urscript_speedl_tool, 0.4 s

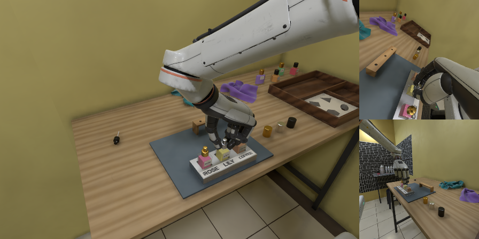R 119 422 472, 0 100 0, 94 0 35, 11, tips 22 50 176, 34 83 178, 9 82 178, -14 61 79, -31 59 72. Camera 513, -2 58 82, 100 3 0

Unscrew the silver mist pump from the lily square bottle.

speedl(in_tool([-0.003, 0.001, -0.001, 0.01, -0.02, -0.64]), a=5)
rq_move(255)
set_thumb([0.000, 0.000, 0.000])
set_index([0.000, 0.000, 0.000])
set_middle([0.000, 0.000, 0.000])
set_ring([0.000, 0.000, 0.000])
set_little([0.000, 0.000, 0.000])
